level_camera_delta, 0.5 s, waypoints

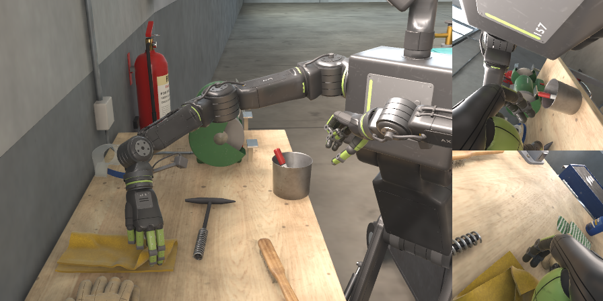R -173 611 904, -5 100 -1, 32 1 -95, 59, tips 15 10 124, 24 83 126, 6 83 125, -10 40 66, -21 39 59. L 242 430 1023, -48 82 31, -3 33 -94, 34, tips 16 -22 125, 24 -71 126, 6 -71 125, -10 -40 66, -22 -39 60. Camera 648, -1 38 92, 100 2 0

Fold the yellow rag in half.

R498500500502510497499t500501500i500500499m500500500r500501500l501500500 L500500500500500500501t500500500i500499500m500500500r500500500l500500500
